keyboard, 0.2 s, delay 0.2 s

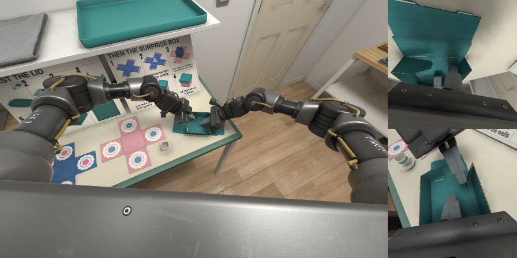R 42 612 405, -72 69 4, 6 0 100, 0. L -7 606 439, 51 84 19, 6 -26 96, 0. Base. Head 3 59. Camera 635, 0 85 52, 100 0 0

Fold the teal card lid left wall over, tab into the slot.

L> a1 r1 s2
